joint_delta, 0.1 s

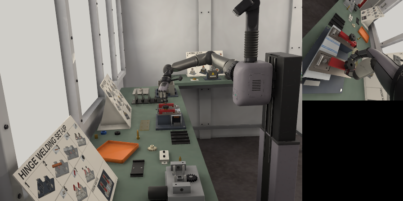R joints 128 70 44 96 -48 -55 -57, 483 -250 967, -1 -2 -100, 42 91 -2, 24, tips 10 21 104, 22 56 105, 6 58 104, -8 34 51. Torso joints 772. Base. Camera 509 1406 1403, 4 -97 -25, -100 -2 -5

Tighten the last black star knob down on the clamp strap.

R647548366634261636933485t509534485i495479492m499483493r500500499 B500500500
